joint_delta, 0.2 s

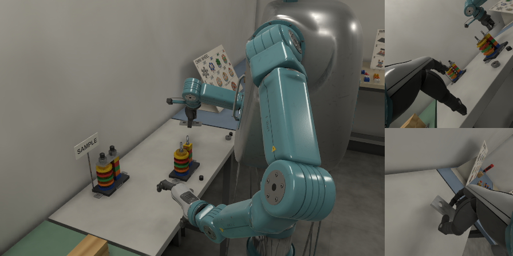R joints 9 3 -19 101 -34 -107 88, 395 -254 94, 1 0 -100, 20 -98 0, 16, tips 17 25 107, 18 67 108, 6 45 63. L joints -32 55 -28 105 43 30 -13, 274 250 82, 55 -33 -77, -66 40 -64, 96, tips 15 12 123, 21 -106 124, 4 -106 125. Torso joints 437. Base. Camera -36 970 710, 30 -85 -44, -94 -33 0

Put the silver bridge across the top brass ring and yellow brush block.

R484528464551524510452485t500504498i501493498m500500500 L501499499498499500500500 B500500500
